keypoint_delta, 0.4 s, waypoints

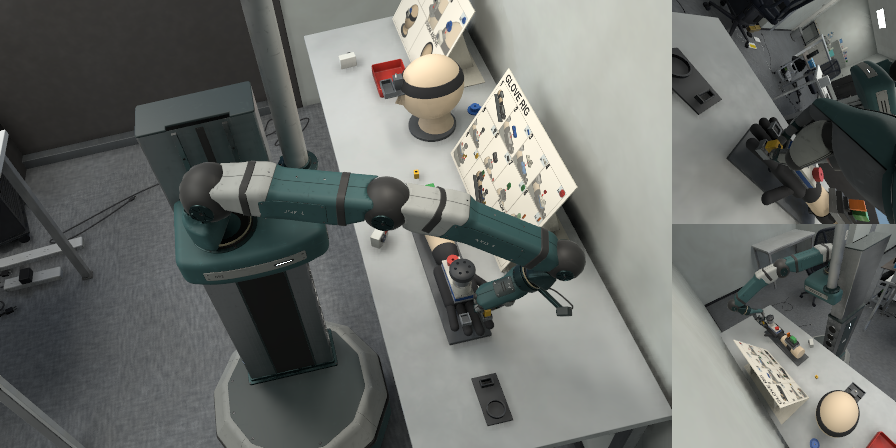R 164 1264 753, -11 95 29, -98 -5 -18, 1, tips 15 35 124, 17 59 125, 7 44 63. Base. Camera 1383, -10 78 62, 99 13 0

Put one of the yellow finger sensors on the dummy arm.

R500504503496501496504502498t502515495i502485495m500501500 B500500500
